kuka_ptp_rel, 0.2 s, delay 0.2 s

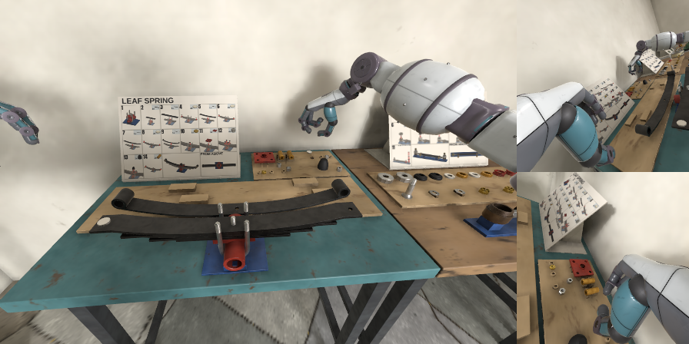R joints 125 42 -72 67 97 -68 -23, 955 -262 139, 4 4 -100, 70 71 6, 10, tips 24 37 133, 26 80 136, 9 54 93. L joints -16 90 70 102 132 -56 -32, 664 465 235, 22 -40 -89, -70 57 -43, 56, tips 21 -19 153, 30 -96 155, 5 -96 155. Torso joints 278. Base. Head -4 31. Camera 269 -6 400, 85 -6 -52, -7 -100 0

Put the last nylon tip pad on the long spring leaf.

R: PTP_REL {A1 0.01, A2 0.06, A3 0.01, A4 0.10, A5 0.00, A6 0.00, A7 0.04}
R: GRIP(10.4)
L: PTP_REL {A1 0.12, A2 -0.23, A3 0.06, A4 0.36, A5 -0.19, A6 -0.03, A7 0.25}
L: GRIP(56.3)
SET_base({forward 2.3, left 0.0, turn_left 0.00})
